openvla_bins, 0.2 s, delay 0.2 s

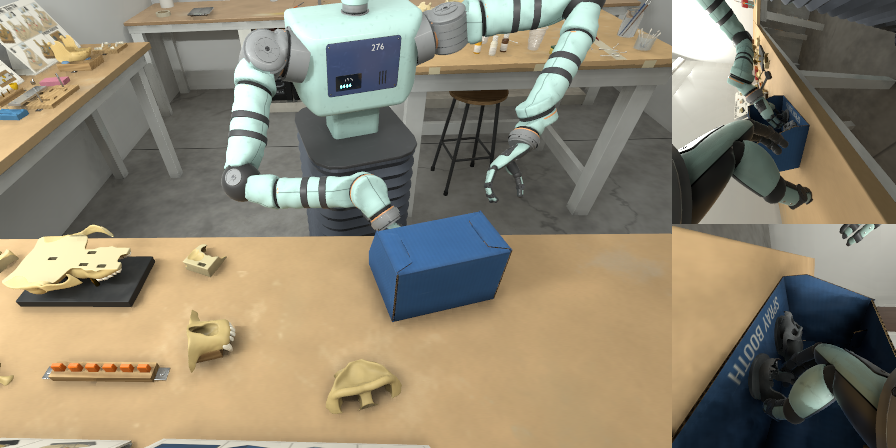R 157 109 805, -3 100 2, 99 3 -16, 28, tips 13 18 104, 18 59 105, 4 57 105. L 391 -66 868, 16 99 5, 97 -17 19, 57, tips 13 -4 105, 18 -74 106, 3 -74 105. Base. Camera 655, -4 -74 -67

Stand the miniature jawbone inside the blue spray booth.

128 128 128 128 128 128 87 127 120 129 129 134 129 128 130 129 128 128 128 128 128 128 182 128 128 128 128 128 128 128 128 128 128 128 128
